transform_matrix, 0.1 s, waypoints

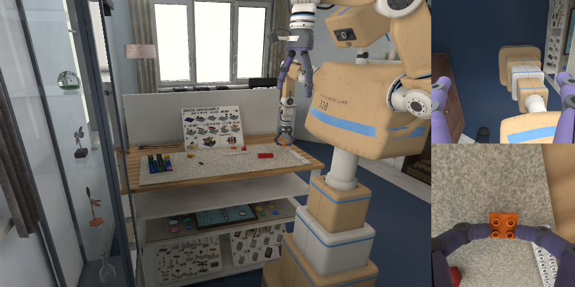R -39 -587 40, 0 0 -100, -93 37 0, 25, tips 0 -21 130, 0 21 130. L 397 182 545, 4 0 -100, 0 -100 0, 126, tips 0 75 146, 0 -74 147. Base. Camera 765 796 641, -22 -91 -35, -97 24 -1
right matrix: -0.368 -0.930 -0.001 -0.039 -0.930 0.368 -0.001 -0.587 0.001 0.000 -1.000 0.040; gripper: 0.025; thumb: 0.000 -0.021 0.130; index: 0.000 0.021 0.130
left matrix: 0.999 0.000 0.044 0.397 0.000 -1.000 0.001 0.182 0.044 -0.001 -0.999 0.545; gripper: 0.126; thumb: 0.000 0.075 0.146; index: 0.000 -0.074 0.147
base: 0.000 0.000 0.000

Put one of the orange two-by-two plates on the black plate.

right matrix: -0.376 -0.926 0.003 -0.041 -0.926 0.376 -0.004 -0.586 0.002 -0.004 -1.000 0.040; gripper: 0.011; thumb: 0.000 -0.018 0.128; index: 0.000 0.014 0.127
left matrix: 0.999 0.000 0.044 0.394 0.000 -1.000 0.000 0.182 0.044 0.000 -0.999 0.545
base: 0.010 0.000 0.000
